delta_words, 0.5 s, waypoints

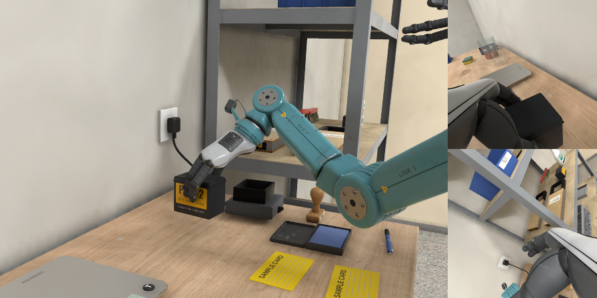R 367 -74 879, -100 4 2, 3 41 91, 96, tips 15 -12 123, 21 106 124, 4 106 125. L -41 271 880, -38 90 24, 53 0 85, 54, tips 15 -12 124, 20 -80 125, 3 -80 126. Camera 1248, 1 21 98, 100 -3 0

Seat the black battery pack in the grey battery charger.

R right 0 L right 18 up 42 away 20 cw 12 close 15t503461490i500526494m501516496
